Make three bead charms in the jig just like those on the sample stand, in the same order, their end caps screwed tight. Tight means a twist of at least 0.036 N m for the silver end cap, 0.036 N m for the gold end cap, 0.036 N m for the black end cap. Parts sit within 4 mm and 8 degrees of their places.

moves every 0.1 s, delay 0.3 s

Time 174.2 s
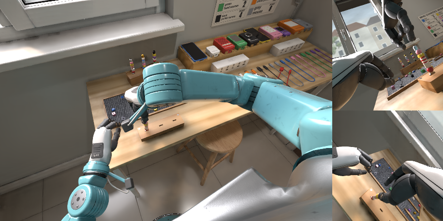C553 R481599320501600498440502580012t515528624i515566626m506544574e561575323 L460614319511559580517578440002t515462624i521445625m504444625e434609197

R503500503492498508500
R503501503490497510500
R504501503489496511500
R504501503488496511500
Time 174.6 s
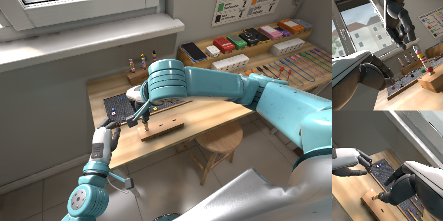C553 R482599321496600493439503579012t515528624i515566626m506544574e566575323 L460614319511559580517578440002t515462624i521445625m504444625e434609198

R504501504488496511500
R504501504488497511500
R504501504488497512500
R503501503488497512500
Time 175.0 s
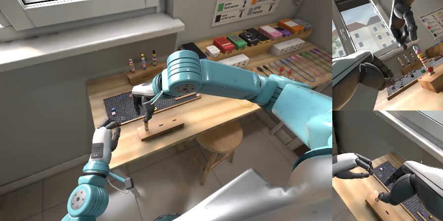C553 R483599321483596478434506575012t515528624i515566626m506544574e577575320 L460614319511559580517578440002t515462624i521445625m504444625e434609197

R504501504489496511500
R504501505489496511500
R504502505488497511500
R504503504488497511500
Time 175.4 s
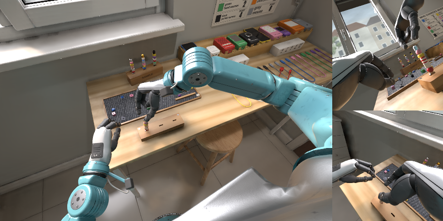C553 R484599322471588463430507571012t515528624i515566626m506544574e587574316 L460614319511559580517578440002t515462624i521445625m504444625e434609197

R504503504488496512500
R504503504488496512500
R504504504488497511500
R503504504489497511500
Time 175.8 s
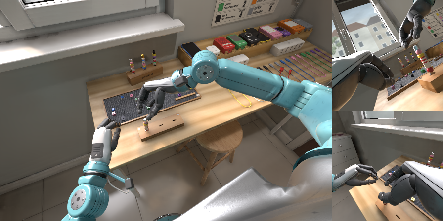C553 R485599323460575447426507566012t515528624i515566626m506544574e592574313 L460614319511559580517578440002t515462624i521445625m504444625e434609197

R502505503489497511500
R502506502488496511500
R501507501488496511500
R499510499490497510500
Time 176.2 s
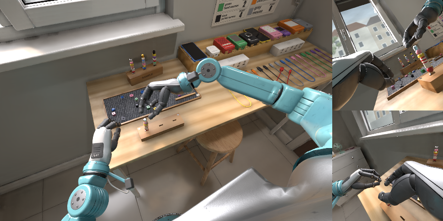C553 R486600325451555432421505561012t515528624i515566626m506544574e593578309 L460614319511559580517578440002t515462624i521445625m504444625e434609197

R497513496491497509500
R497512496493498507500
R498508498496499504500
R499504498498499502500
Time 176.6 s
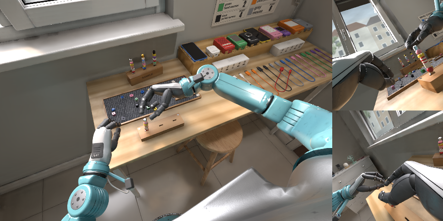C553 R487601325448538423418502557012t515528624i515566626m506544574e589585305 L460614319511559580517578440002t515462624i521445625m504444625e434609197

hold
hold
hold
R499500500t500501500i500497499
